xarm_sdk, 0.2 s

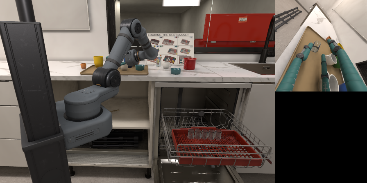R 383 406 772, -59 77 -25, -15 20 97, 62. Base. Camera -113 -624 958, 55 77 -33, 81 -58 0
arm.set_servo_cartesian([382.9, 405.8, 772.0, 104.5, 0.2, -142.7])
arm.set_gripper_position(411)
base.move(0.0, 0.0, 0.0)

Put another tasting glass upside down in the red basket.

arm.set_servo_cartesian([371.2, 419.9, 755.2, 104.8, -0.3, -143.1])
arm.set_gripper_position(394)
